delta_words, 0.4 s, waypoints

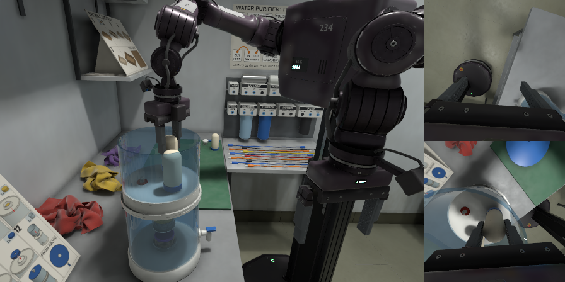R -101 244 577, 0 100 0, 59 0 81, 41. L 211 276 320, 0 100 1, -98 0 -19, 110. Base. Camera 1322, 1 36 93, 100 -3 0

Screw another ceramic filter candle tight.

R down 3 cw 51 close 10 L left 1 B500500500
